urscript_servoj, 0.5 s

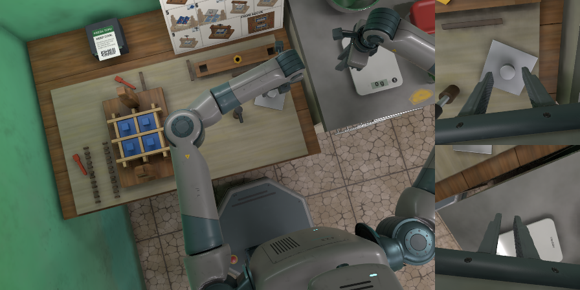R joints 86 54 -75 104 -90 101 -8, 594 -339 165, 0 0 -100, 84 -54 0, 24. L joints 84 0 -89 79 84 -90 80, 592 -124 63, 0 0 -100, 1 -100 0, 57. Torso joints 717. Base. Camera 358 157 1199, 9 -3 -100, -29 -96 0
servoj([1.4977, 0.9374, -1.3161, 1.8084, -1.5749, 1.7707, -0.1418]) # right
rq_move(207) # right
servoj([1.4661, -0.0063, -1.5529, 1.3861, 1.4629, -1.5666, 1.4044]) # left
rq_move(141) # left
set_torso([0.717])
set_base([0.000, 0.000, 0.0000])

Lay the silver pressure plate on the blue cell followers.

servoj([1.4964, 0.9377, -1.3166, 1.8089, -1.5759, 1.7693, -0.1417]) # right
servoj([1.4349, -0.0090, -1.5920, 1.3727, 1.4402, -1.5225, 1.4077]) # left
set_torso([0.718])
